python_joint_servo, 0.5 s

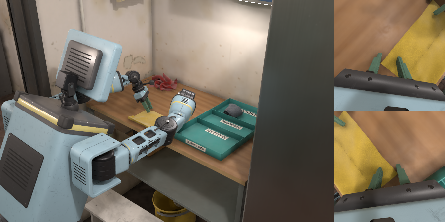R joints 116 5 -73 32 -89 74 -37, 732 -54 16, 19 42 -89, 88 -47 -3, 38. L joints 115 18 -74 40 -84 76 -42, 732 158 16, 19 -42 -89, -88 -47 3, 41. Torso joints 367. Base. Camera -555 -1113 969, 66 58 -47, 66 -75 0
right.servo_j([2.020, 0.083, -1.275, 0.567, -1.550, 1.296, -0.646])
right.gripper.move(0.038)
left.servo_j([2.010, 0.311, -1.296, 0.697, -1.472, 1.331, -0.741])
left.gripper.move(0.041)
torso.move(0.367)
base.move(0.000, 0.000, 0.000)

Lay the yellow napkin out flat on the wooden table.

right.servo_j([2.008, 0.112, -1.279, 0.636, -1.555, 1.287, -0.605])
right.gripper.move(0.026)
left.servo_j([2.001, 0.329, -1.295, 0.738, -1.470, 1.328, -0.717])
left.gripper.move(0.026)
